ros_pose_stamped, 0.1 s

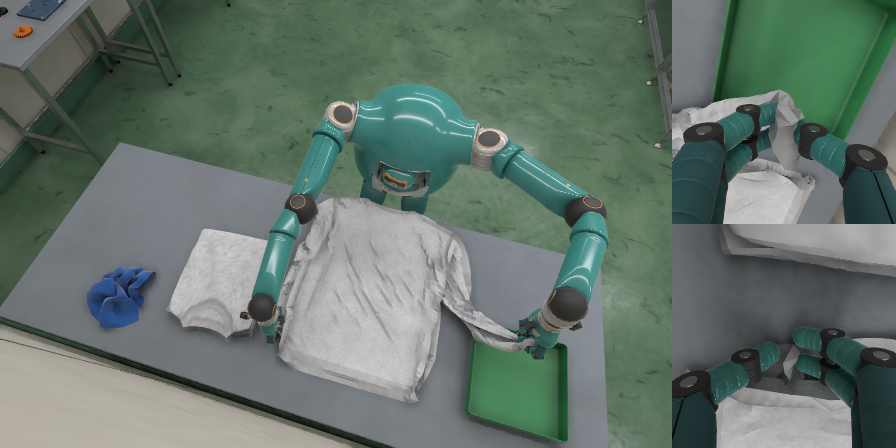R 692 -294 18, -2 0 -100, -98 -18 2, 11, tips 0 -12 141, 12 15 143, -12 16 144. L 613 400 203, 15 8 -98, 96 22 17, 0, tips 0 8 144, 12 -7 145, -12 -10 146. Base. Camera 914 -51 1218, -46 -10 -88, -23 97 1
right_pose: {position: {x: 0.6920, y: -0.2942, z: 0.0176}, orientation: {x: 0.767, y: -0.642, z: -0.006, w: 0.008}}
right_gripper: {position: 0.0106}
right_thumb: {thumb_x: 0.0000, thumb_y: -0.0123, thumb_z: 0.1409}
right_index: {index_x: 0.0115, index_y: 0.0150, index_z: 0.1432}
right_middle: {middle_x: -0.0115, middle_y: 0.0159, middle_z: 0.1437}
left_pose: {position: {x: 0.6126, y: 0.4004, z: 0.2033}, orientation: {x: 0.621, y: 0.779, z: 0.079, w: 0.036}}
left_gripper: {position: 0.0000}
left_thumb: {thumb_x: 0.0000, thumb_y: 0.0078, thumb_z: 0.1435}
left_index: {index_x: 0.0115, index_y: -0.0070, index_z: 0.1449}
left_middle: {middle_x: -0.0115, middle_y: -0.0098, middle_z: 0.1458}
base: {forward: 0.0000, left: 0.0000, turn_left: 0.000}

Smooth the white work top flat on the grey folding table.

right_pose: {position: {x: 0.6918, y: -0.2928, z: 0.0168}, orientation: {x: 0.767, y: -0.642, z: -0.009, w: 0.008}}
right_gripper: {position: 0.0006}
right_thumb: {thumb_x: 0.0000, thumb_y: -0.0073, thumb_z: 0.1409}
right_index: {index_x: 0.0115, index_y: 0.0090, index_z: 0.1432}
right_middle: {middle_x: -0.0115, middle_y: 0.0099, middle_z: 0.1437}
left_pose: {position: {x: 0.6127, y: 0.4007, z: 0.2015}, orientation: {x: 0.622, y: 0.779, z: 0.078, w: 0.035}}
left_thumb: {thumb_x: 0.0000, thumb_y: -0.0023, thumb_z: 0.1385}
left_index: {index_x: 0.0115, index_y: 0.0006, index_z: 0.1417}
left_middle: {middle_x: -0.0115, middle_y: -0.0010, middle_z: 0.1424}
base: {forward: 0.0000, left: 0.0002, turn_left: 0.000}
